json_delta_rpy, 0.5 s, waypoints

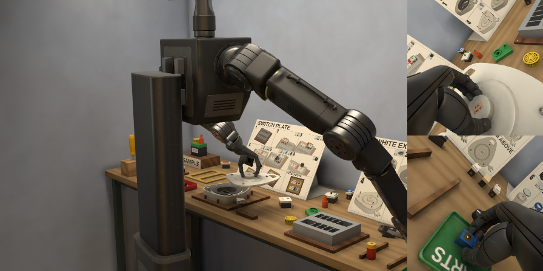R 470 -446 23, 6 1 -100, 97 26 6, 20, tips 13 23 104, 20 55 105, 5 56 105, -8 34 56, -18 33 50. L 336 226 152, 0 0 -100, -98 20 0, 33, tips 12 -15 104, 20 -60 106, 5 -61 105, -8 -36 47, -18 -35 43. Base. Camera -621 -1351 669, 43 88 -20, 90 -44 -3

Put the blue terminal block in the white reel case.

{"right": {"position": {"x": 0.0, "y": 0.0, "z": 0.1}, "grip": 0.01, "thumb": {"thumb_x": -0.1, "thumb_y": 3.2, "thumb_z": -0.7}, "index": {"index_x": 0.3, "index_y": -5.3, "index_z": -0.5}, "middle": {"middle_x": 0.0, "middle_y": -4.1, "middle_z": 0.3}, "ring": {"ring_x": 0.0, "ring_y": -0.3, "ring_z": -0.2}, "little": {"little_x": 0.3, "little_y": 0.2, "little_z": -0.6}}, "left": {"position": {"x": -0.1, "y": 0.0, "z": 0.4}, "grip": 0.23, "thumb": {"thumb_x": 1.5, "thumb_y": -20.9, "thumb_z": -5.0}, "index": {"index_x": -1.8, "index_y": 11.3, "index_z": -2.9}, "middle": {"middle_x": 0.0, "middle_y": 10.1, "middle_z": -3.1}, "ring": {"ring_x": -0.2, "ring_y": 0.6, "ring_z": 0.5}, "little": {"little_x": 0.4, "little_y": 0.0, "little_z": 0.1}}, "base": {"forward": -0.1, "left": 0.1, "turn_left": 0.0}}
